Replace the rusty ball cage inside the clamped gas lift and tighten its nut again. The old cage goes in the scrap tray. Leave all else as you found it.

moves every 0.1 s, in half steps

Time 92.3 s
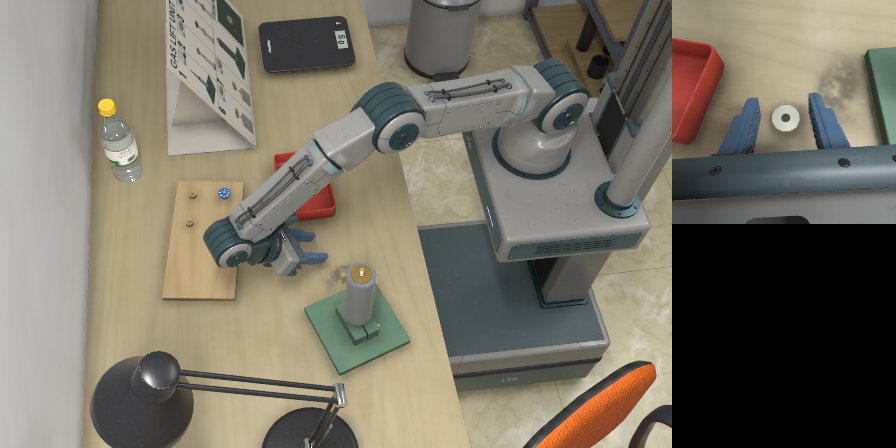C556 R499820453567566535547500412043e529744471

R498406499490494512500
R496402499488494517500
R497402495485492522500
R499402491481488526500
R502408488479488527500
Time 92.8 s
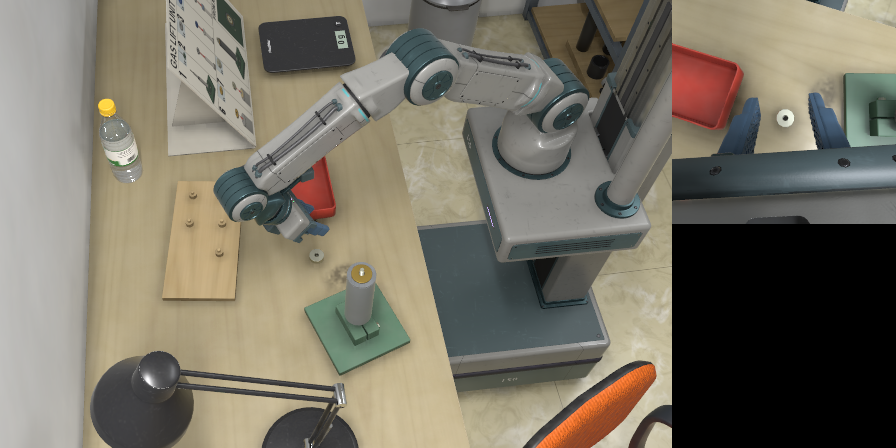C556 R498795452550582530554497416043e539720476

R502414486479488527500
R504418482479488527500
R506420475479488527500
R513424466481488528500
R518430455481488528500
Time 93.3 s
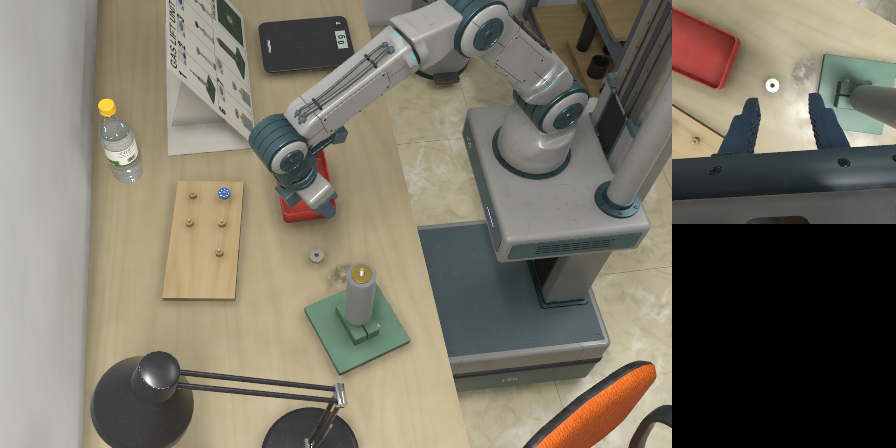C556 R500773445525595517564497423043e556700483

R529442440479488527500
R538456426480488525500
R545476416482488524500
R549496411485490520500
R550512415489494515500
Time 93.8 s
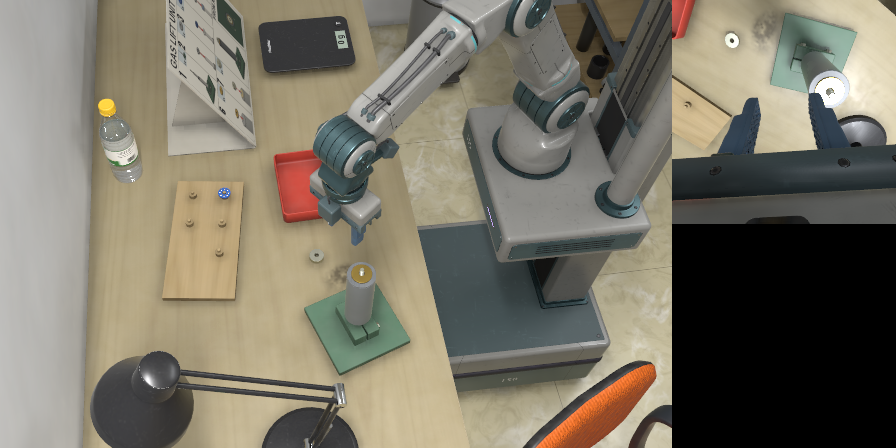C556 R511766424503600503571500430043e571690484

R545520424493496508500
R531526447494498505500
R517528472
R506518494500500500500
R501506498
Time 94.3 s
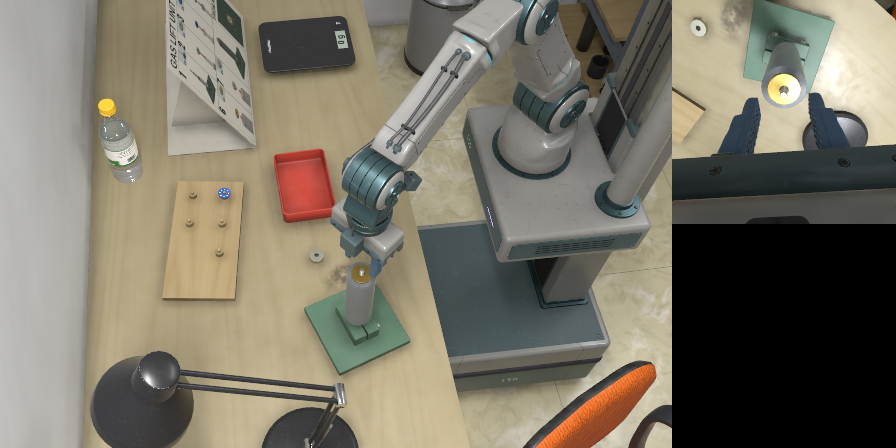C556 R517772414500600500572500431043e573691480

hold
hold
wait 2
R499514502
R501530503
R501538503
